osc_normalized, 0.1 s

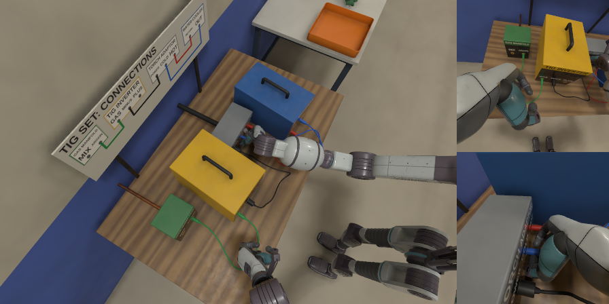R 847 -158 46, 53 16 -83, -9 -97 -24, 14, tips 24 34 133, 26 82 135, 9 54 92. L 554 292 275, -29 -60 -75, -86 -18 48, 11, tips 24 -36 133, 26 -81 135, 9 -54 93. Base. Camera 648 390 1211, 19 -35 -92, -88 -48 0

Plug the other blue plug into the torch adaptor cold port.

[-0.053, -0.007, 0.081, 0.000, 0.000, 0.007, 0.78, 0.000, 0.000, 0.000, 0.000, 0.000, 0.000, 0.000, 0.000, 0.000, 0.000, 0.000, 0.000, 0.000, 0.000, 0.000, 0.80, 0.000, 0.000, 0.000, 0.000, 0.000, 0.000, 0.000, 0.000, 0.000, 0.000, 0.000, 0.000]
